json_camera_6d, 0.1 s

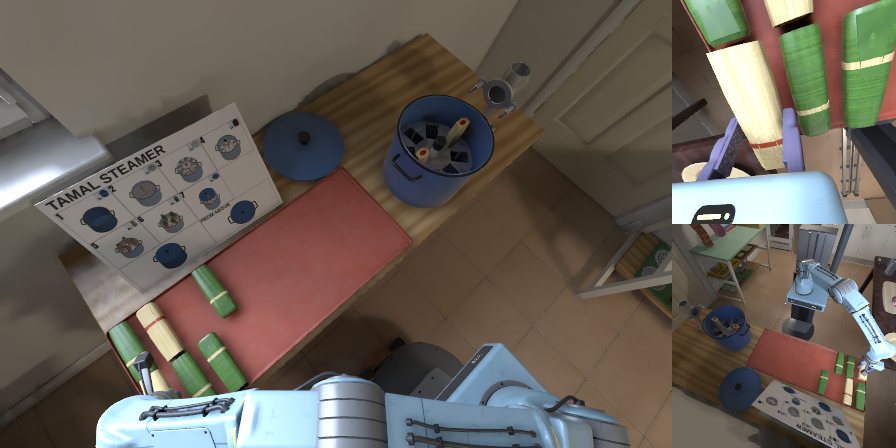R -332 357 651, -17 25 95, 79 -54 28, 45. Base. Camera 1655, 8 -37 -93
{"arm": {"position": [-0.332, 0.357, 0.651], "rotation": [-0.585, -0.804, 0.111, 0.793, -0.538, 0.284], "gripper": 0.045}, "base": [0.000, 0.000, 0.000]}

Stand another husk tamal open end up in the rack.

{"arm": {"position": [-0.296, 0.331, 0.655], "rotation": [-0.455, -0.877, 0.153, 0.878, -0.414, 0.241], "gripper": 0.036}, "base": [0.000, 0.000, 0.000]}
